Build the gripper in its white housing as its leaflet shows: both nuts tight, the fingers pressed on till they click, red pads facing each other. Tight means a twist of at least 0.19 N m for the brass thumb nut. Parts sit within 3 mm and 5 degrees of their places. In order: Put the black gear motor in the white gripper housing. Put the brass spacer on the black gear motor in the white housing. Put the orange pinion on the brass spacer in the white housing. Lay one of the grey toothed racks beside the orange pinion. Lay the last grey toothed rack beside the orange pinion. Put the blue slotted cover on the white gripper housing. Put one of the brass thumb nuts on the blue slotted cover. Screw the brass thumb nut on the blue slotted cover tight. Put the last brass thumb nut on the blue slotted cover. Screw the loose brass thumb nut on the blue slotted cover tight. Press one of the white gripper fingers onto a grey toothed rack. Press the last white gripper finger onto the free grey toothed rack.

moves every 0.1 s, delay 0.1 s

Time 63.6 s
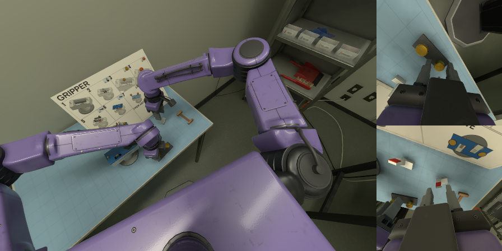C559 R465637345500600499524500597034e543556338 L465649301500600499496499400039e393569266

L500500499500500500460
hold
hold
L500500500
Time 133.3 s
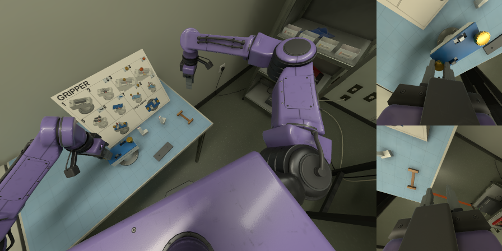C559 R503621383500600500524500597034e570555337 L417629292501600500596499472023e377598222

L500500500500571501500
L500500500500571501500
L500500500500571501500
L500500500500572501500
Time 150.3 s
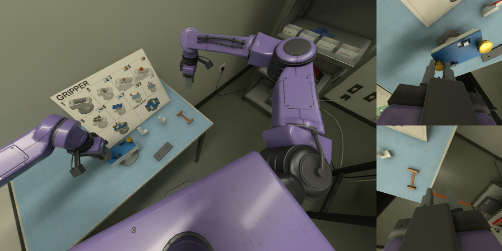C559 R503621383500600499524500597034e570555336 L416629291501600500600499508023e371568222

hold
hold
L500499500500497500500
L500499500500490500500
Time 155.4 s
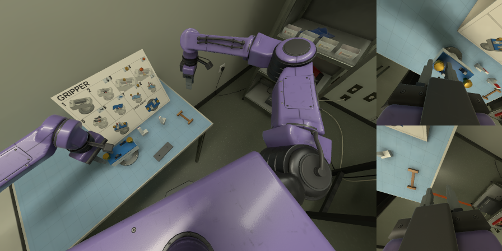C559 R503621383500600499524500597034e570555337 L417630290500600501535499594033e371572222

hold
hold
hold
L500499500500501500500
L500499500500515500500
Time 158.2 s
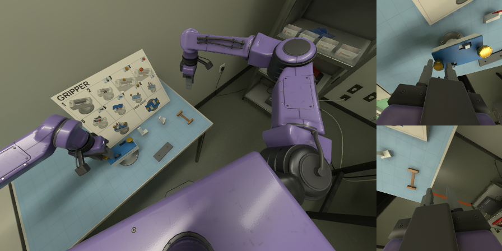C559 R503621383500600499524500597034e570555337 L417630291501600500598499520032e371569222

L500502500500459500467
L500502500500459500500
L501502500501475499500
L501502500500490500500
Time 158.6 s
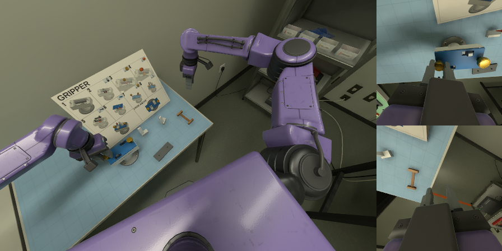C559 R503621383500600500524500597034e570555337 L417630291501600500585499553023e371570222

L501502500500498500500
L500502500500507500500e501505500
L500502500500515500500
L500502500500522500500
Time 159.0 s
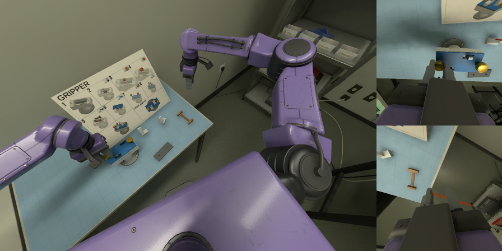C559 R503621383500600500524500597034e570555337 L417630291500600501584499554023e371570222

L501502500500523500500
L501502500500522500500
L501502500500519500500
L501502500500517500500
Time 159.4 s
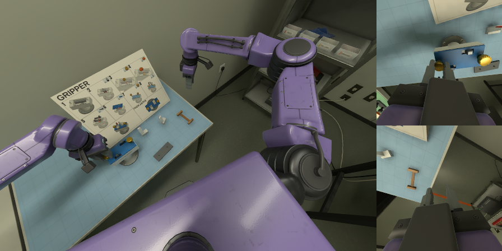C559 R503621383500600500524500597034e570555337 L417630291501600501594499534023e371569222

L500502500500514500500
L500502500500513500500
L500501500500511500500
hold
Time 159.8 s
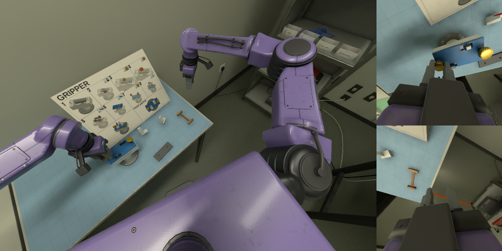C559 R503621383500600500524500597034e570555337 L416630291501600501598499520023e371569221

hold
hold
hold
L501501500500510500500
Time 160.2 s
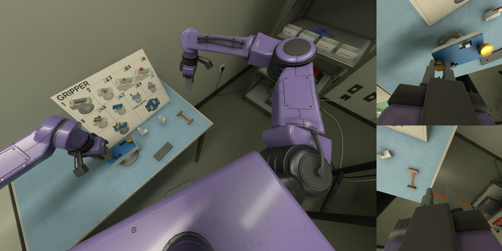C559 R503621383500600500524500597034e570555337 L416630291501600501599499516023e371569221

L501501500500516500500
L501501500500517500500
hold
hold
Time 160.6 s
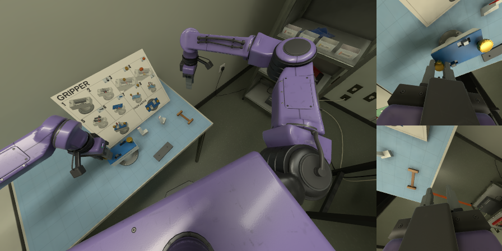C559 R503621383500600500524500597034e570555337 L416630291501600501600499503023e371568222

hold
hold
L501501500500502500515
L501501500500502500510
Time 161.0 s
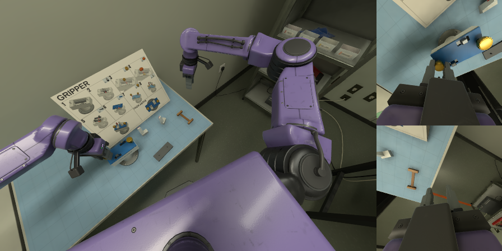C559 R503621383500600500524500597034e570555337 L417630291501600501600499501028e371568222

hold
hold
hold
hold
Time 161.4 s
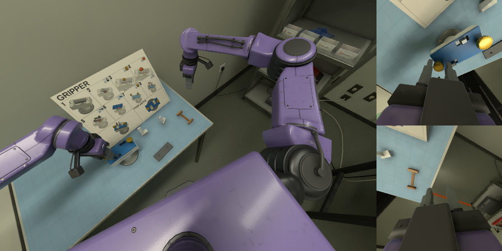C559 R503621383500600500524500597034e570555337 L417630291501600501600499500033e371568222

R493501493 L500490500500498500500
R485502485 L499479499500495500500
R472503473 L492467495500487500500
R462504464 L481464490500478500500
R455506457e477495503 L465468482500467500500
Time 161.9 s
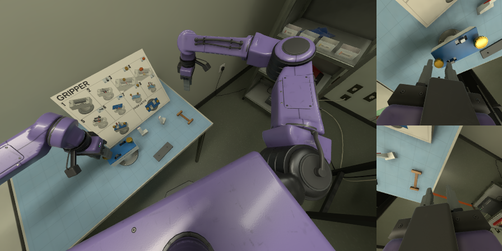C559 R497622378500600499523500597034e567553337 L415623290500600501600500508033e371565219

R452507455e473496503 L451475475499459499500
R452507454e471498503 L442482470499454499500
R453506453e468497502 L439486469499454500500
R453506452 L445494472500457500500
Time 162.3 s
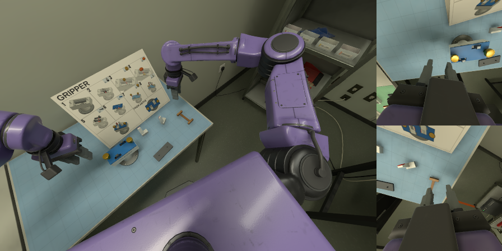C559 R482624364501600500524500597034e558552338 L401615282501600501586499550033e371566202

R455508452 L454503477499462501500
R461517459 L470514486499471500500
R470526468e472509500 L483520494499481501500
R482532481e481516502 L494517499500490500500
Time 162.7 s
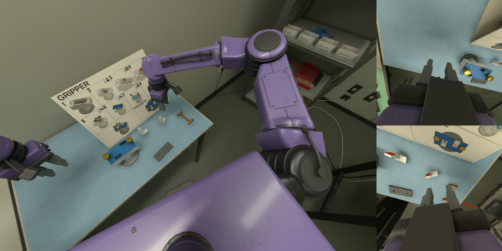C559 R468628349501600500524500597034e546551338 L387616275501600501559499581033e373568194

R492530491 L499510501
R498520497
hold
hold
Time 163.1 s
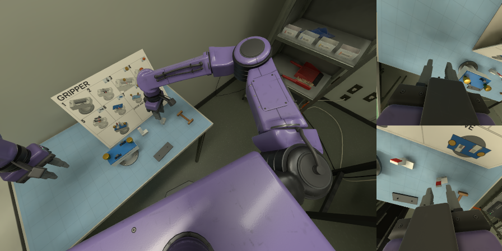C559 R465637345500600499524500597034e543556338 L386620275501600501554499584033e373568193

hold
hold
hold
L500500500
hold
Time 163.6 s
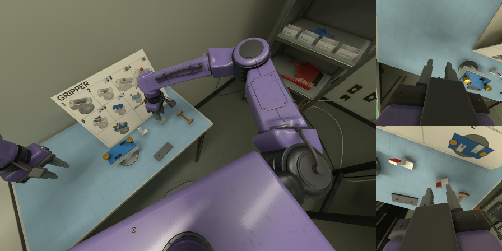C559 R465637345500600499524500597034e543556338 L386620275501600501554499584033e373568193

hold
R501509501
R502519501
R502529501
R501532501
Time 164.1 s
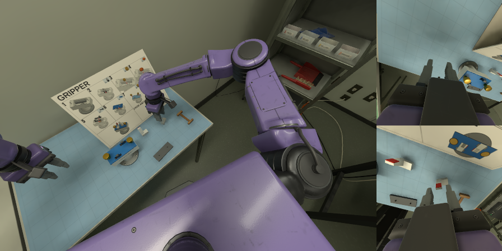C559 R465642345500600499523500597034e543558338 L386620275501600501554499584033e373568193

R501530501e497519502
R501525501e497515501
R501516500e499511501
hold
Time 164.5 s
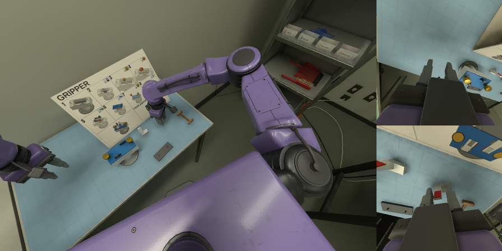C559 R465650346500600499524501597034e542562339 L386620275501600501554499584033e373568193

hold
hold
hold
R500500500500499500466
hold
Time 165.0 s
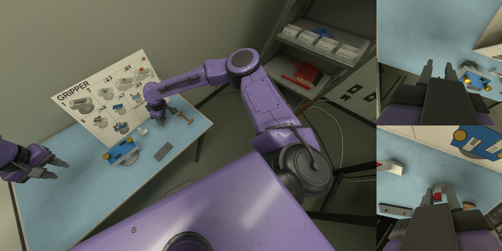C559 R465651346500600500524500597034e542563339 L386620275501600501554499584033e373568193

hold
R500500500500500500500
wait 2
R500490499500499500500
R499478498500497500500
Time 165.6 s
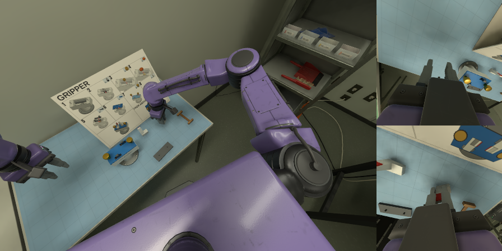C559 R465651346500600500523500597015e542563339 L386620275501600501554499584033e373568193

R495461494500492500500
R490451488500487500500e500479497
R480450476500481500500
R471456465500477500500
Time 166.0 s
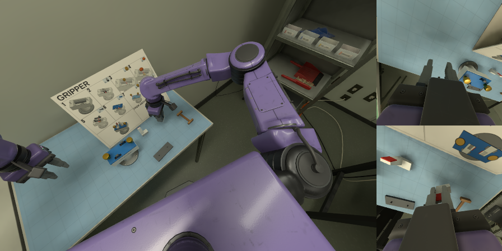C559 R464639343500600500514500599015e542556338 L386620275501600501554499584033e373568193

R465463456500475500500
R463467452500474500500e468488489
R463468452500474500500e467491488
R463470453500474500500e465493486
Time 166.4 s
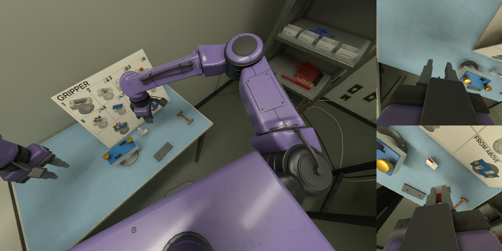C559 R453626330500600500486500599015e533551334 L386620275501600501554499584033e373568193

R463470454500474500500e463494484
R463472452499474500500
R464476453499474500500
R467484455500475500500
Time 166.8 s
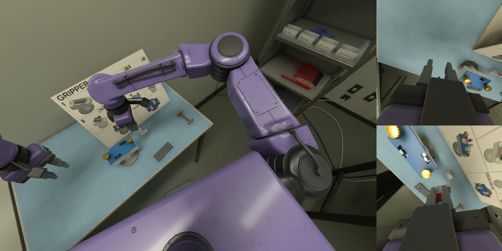C559 R441617315501600500457500590015e520549329 L386620275501600501554499584033e373568193

R475503465500478500500e471509485
R483521475500482501500e479518492
R491532488500487501500e488524499
R496531496500492501500
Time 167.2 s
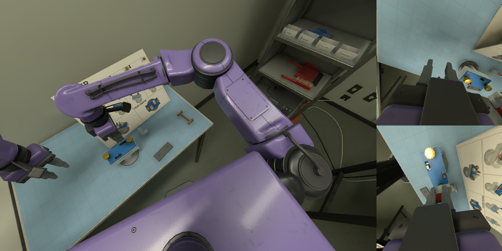C559 R434618304501600500437501577015e512553325 L386620275501600501554499584033e373568193

R499521500
hold
hold
hold
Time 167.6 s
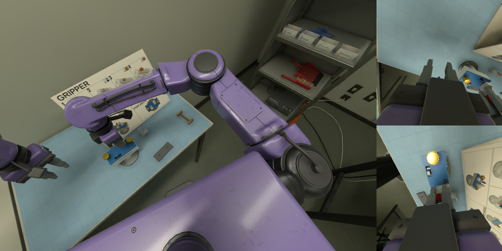C559 R433625303500600500433500574015e511556325 L386620275501600501554499584033e373568193

hold
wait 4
R500503500
R499506500
R499508500
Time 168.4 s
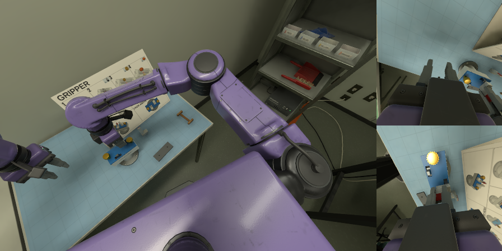C559 R433625303500600500433500574015e511557325 L386620275501600501554499584033e373568193

R499508500
hold
hold
hold
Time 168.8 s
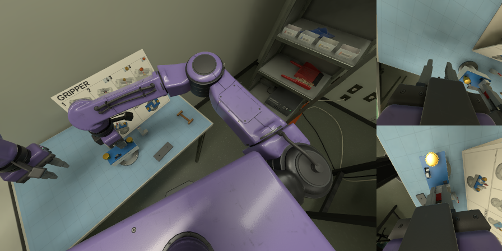C559 R432627303500600500433500574015e511558325 L386620275501600501554499584033e373568193

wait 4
R500503499
R500507499
R500510499
R500509500500501500500
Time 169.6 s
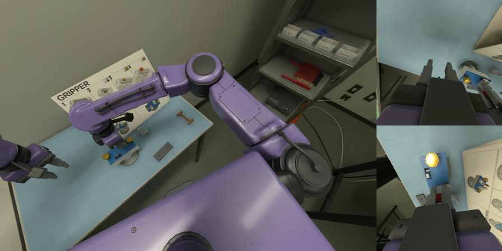C559 R432629303500600500433500574015e511558325 L386620275501600501554499584033e373568193

R500506500
hold
hold
hold
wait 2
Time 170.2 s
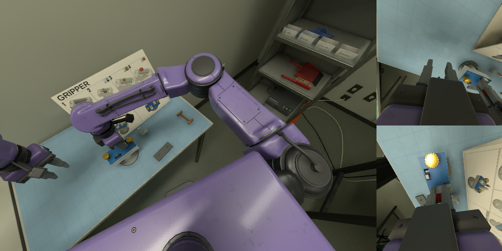C559 R432629303500600501433499574015e510558325 L386620275501600501554499584033e373568193

hold
R500503500
R500502500
R500500501
R500498501
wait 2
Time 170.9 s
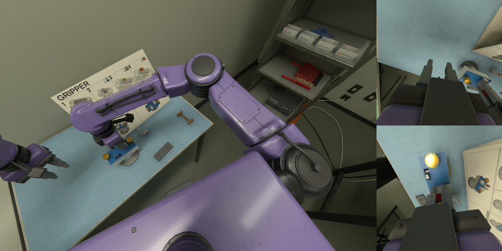C559 R432629303501600500433501574015e511558325 L386620275501600501554499584033e373568193

hold
hold
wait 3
R500499500500500501515
hold
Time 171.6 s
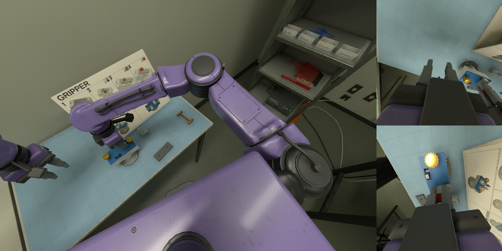C559 R432629303501600500433501574030e510558325 L386620275501600501554499584033e373568193

hold
R500500500500500500500
hold
hold
hold
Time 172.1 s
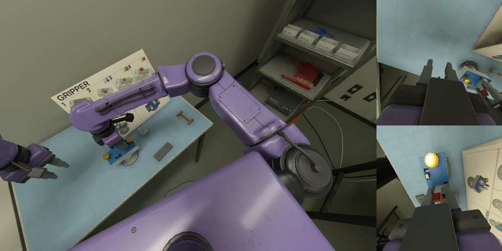C559 R432629303500600500433500574030e511558325 L386620275501600501554499584033e373568193

R500490500e501497500
R500478500e502493500
R501460500e504482499
R505450498e508475499 L501498500500499500500
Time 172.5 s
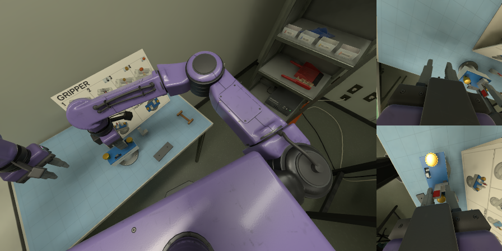C559 R432623303500600500433500574030e511556325 L386620275501600501554499584033e373568193

R517452493 L501490502500493500500
R533463487 L504481505500485500500
R549476483 L514478515500470501500
R559484481e545479516 L527482526499456501500
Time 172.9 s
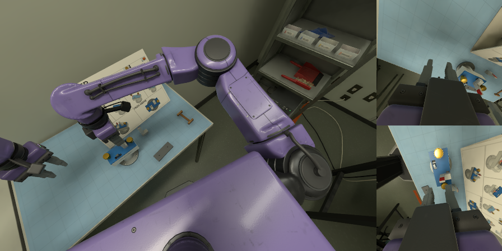C559 R440610300500600500433500574030e519546327 L387615277501600501542499591033e373567195

R565489480e547483515 L539490537499445500500
R567490479e548484512 L546496544500440500500
R567491477e549484509 L548500548501437500500
R565492477e547486506 L548502548501436500500
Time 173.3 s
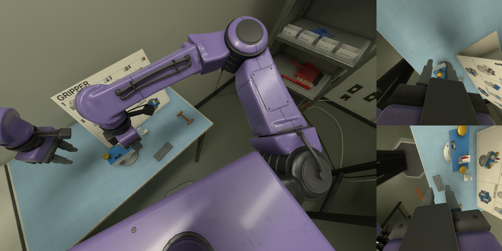C559 R461606294499600500433499574030e535540331 L401613289500600500479500598033e371564212

R558498479e541491504 L548503549501436500500
R548506483e532497504 L549504548501436500500
R531515490e518504504 L549504549501436500500e518513566
R517521495e507509505 L549504549501436500500
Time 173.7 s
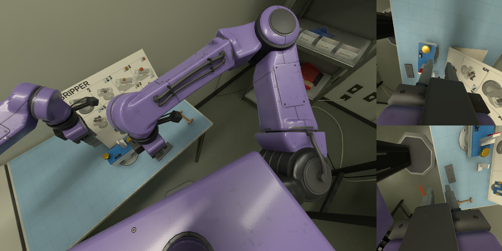C559 R478606288499600500433499574030e546539333 L417614306499600500420499560033e374566235

R506518498 L549503548501436500500
L549505547501436500500
L547513544501436500500
L542526540501437500500
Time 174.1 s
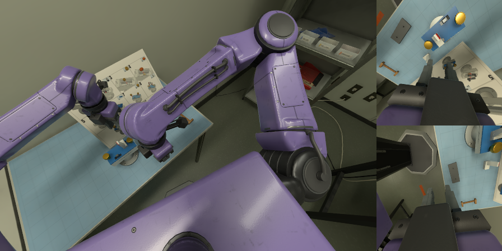C559 R479611287500600500433500574030e547541334 L433616322499600499400499492033e384571254

L531542529501444500500
L519554518501453500500e519543514
L508553508501467500500
L502544503501480500500
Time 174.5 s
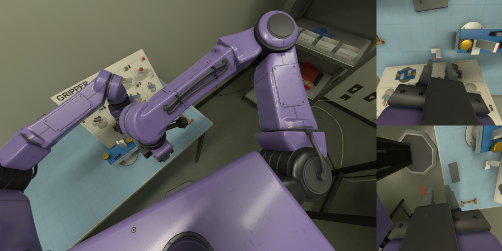C559 R479611287500600500433500574030e546541333 L441630330499600499421499439033e391582262

L500527501501490500500
hold
hold
L500501500
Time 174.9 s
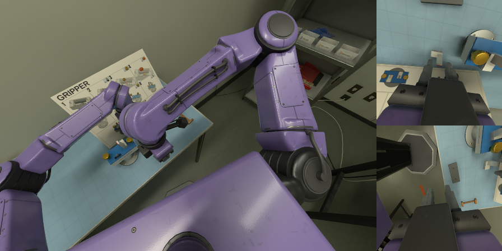C559 R479611287500600500433500574030e546541334 L441637330500600499426499432033e392587261

hold
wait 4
L499509499
L499518499
L499529499
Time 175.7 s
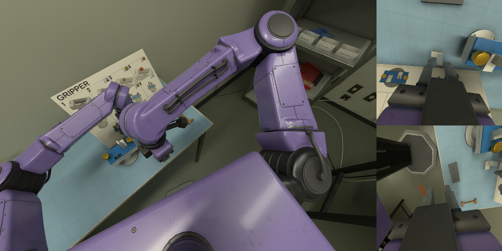C559 R479611287500600500433500574030e547541334 L441638330500600499426499433033e392588261

L500533500
L501532500
L501526500
L501516500
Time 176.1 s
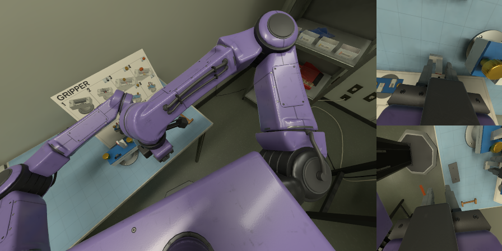C559 R479611287500600500433500574030e547541334 L441648330500600499426499433033e393593260

L500508500
hold
hold
L500501500500500500467
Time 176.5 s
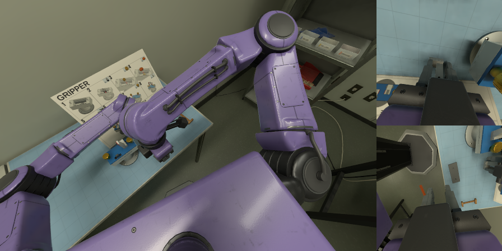C559 R479611288500600500433500574030e546541334 L441651330500600500426499433033e393594260

hold
hold
hold
hold
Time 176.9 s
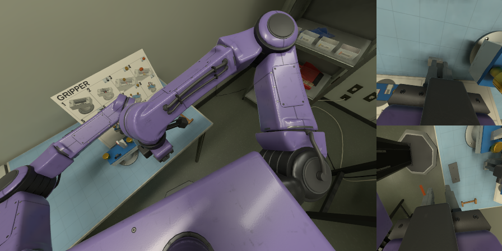C559 R479611287500600500433500574030e546541334 L441651330500600500426499433015e393594260

hold
L499491499500502500500
L499479498500506500500
L497461496500513500500
L495447492500521500500
L492439487500529500500e484463495
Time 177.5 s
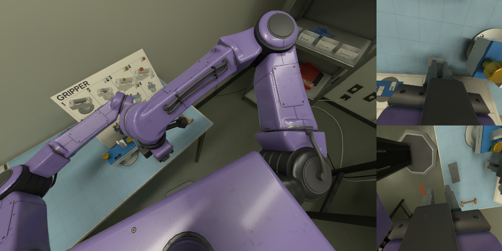C559 R479611287500600500433500574030e547541334 L441644329500600500421500439015e391588260

L490436482499536500500e482461490
L487437477499540501500
L485439472499544501500
L482445465499549501500
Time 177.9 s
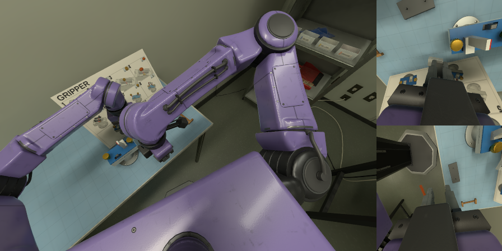C559 R479611287500600500433500574030e547541334 L437624323499600500403499474015e385575256

L480455457498553500500
L476475450498556500500
L473498447498555500500
L475522451498550500500e479504450
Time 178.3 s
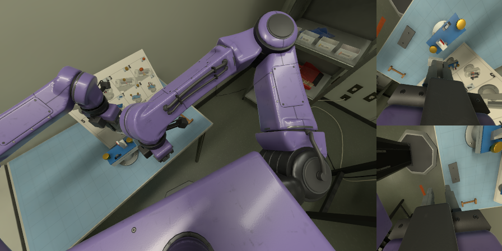C559 R479611287500600500433500574030e546541334 L431610309498600501405498532015e377566242

L480537460498542500500
L488541475498529500500
L494535488499518500500
L499523497
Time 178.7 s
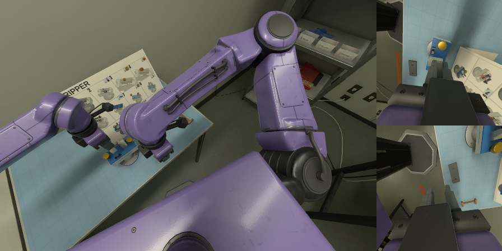C559 R479611288500600500433500574030e547541334 L424621297498600500429499570015e373570232

L500511500
hold
hold
hold
